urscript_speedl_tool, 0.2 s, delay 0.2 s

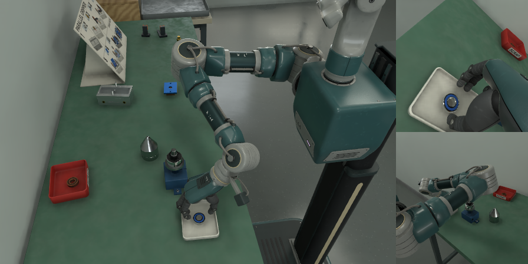R -2 777 492, 0 100 0, -99 0 -13, 48, tips 15 15 124, 23 78 125, 6 79 125, -10 41 66, -21 39 59. Base. Camera 821, 0 69 72, 100 1 0

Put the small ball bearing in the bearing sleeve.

speedl(in_tool([0.001, 0.001, 0.021, 0.00, 0.00, 0.00]), a=5)
rq_move(127)
set_thumb([0.000, 0.000, 0.000])
set_index([0.000, 0.000, 0.000])
set_middle([0.000, 0.000, 0.000])
set_ring([0.000, 0.000, 0.000])
set_little([0.000, 0.000, 0.000])
set_base([0.000, 0.000, 0.00])
